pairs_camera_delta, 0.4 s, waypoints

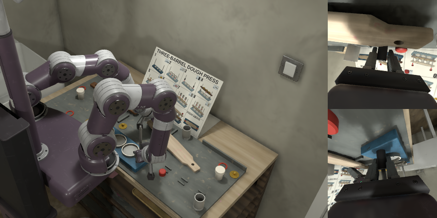R -98 191 1542, -31 11 94, -92 23 -33, 25. L 22 61 1747, 62 37 69, -40 -61 69, 31. Base. Camera 1226, 4 -76 -65

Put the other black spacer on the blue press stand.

R: position x=+0 y=+0 z=+1 grip=+15 | L: position x=+0 y=+0 z=+1 rotation rx=+0.0 ry=-0.1 rz=+0.1 grip=-12 | base forward=+0 left=+0 turn_left=+0.0
